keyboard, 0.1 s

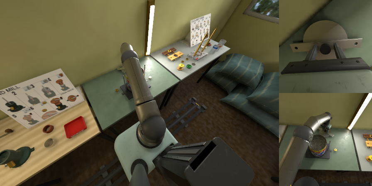R -124 695 783, 0 100 0, 100 0 8, 52. Camera 731, 0 84 54, 100 0 0

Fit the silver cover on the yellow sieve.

> x40
